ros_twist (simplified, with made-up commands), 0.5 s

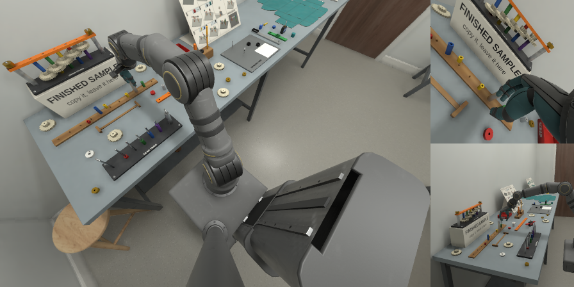R 616 -11 100, 0 0 -100, 100 6 0, 23, tips 13 21 104, 20 58 105, 5 57 106. Base. Camera -17 113 551, 31 -32 -90, -72 -69 0

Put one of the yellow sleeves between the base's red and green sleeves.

twist: {linear: {x: 0.056, y: 0.047, z: -0.078}, angular: {x: 0.00, y: 0.01, z: -0.06}}
gripper: {position: 0.023}
thumb: {thumb_x: 0.000, thumb_y: 0.000, thumb_z: 0.000}
index: {index_x: 0.000, index_y: 0.000, index_z: 0.000}
middle: {middle_x: 0.000, middle_y: 0.000, middle_z: 0.000}
cmd_vel: {linear: {x: 0.000, y: 0.000}, angular: {z: 0.000}}
